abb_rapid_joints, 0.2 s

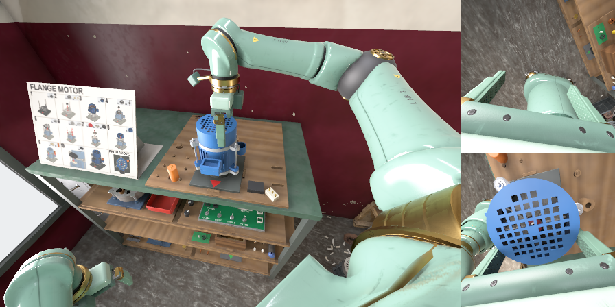R joints 113 50 -91 100 -121 121 143, 499 -261 1047, -1 0 -100, 72 -70 -1, 108. L joints 14 -1 -8 112 69 -159 78, 401 191 749, 0 0 -100, 0 -100 0, 110. Torso joints 283. Base. Head -34 43. Camera 157 -46 1325, 61 -41 -68, -56 -83 0
T_ROB_R: MoveAbsJ [112.7,50.1,-90.8,99.8,-121.2,120.9,143.0], vmax, fine, tool0;
T_ROB_R: g_MoveTo 108.4;
T_ROB_L: MoveAbsJ [14.3,-1.3,-8.5,111.9,69.0,-159.0,77.9], vmax, fine, tool0;
T_ROB_L: g_MoveTo 110.0;
Set_torso [283.5];
Set_base [0.0,0.0,0.0];
Set_head [-34.0,42.5];

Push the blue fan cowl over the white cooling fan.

T_ROB_R: MoveAbsJ [112.4,50.2,-90.6,99.7,-121.1,120.7,143.0], vmax, fine, tool0;
T_ROB_R: g_MoveTo 95.0;
T_ROB_L: MoveAbsJ [14.3,-1.4,-8.4,111.9,69.0,-159.1,78.0], vmax, fine, tool0;
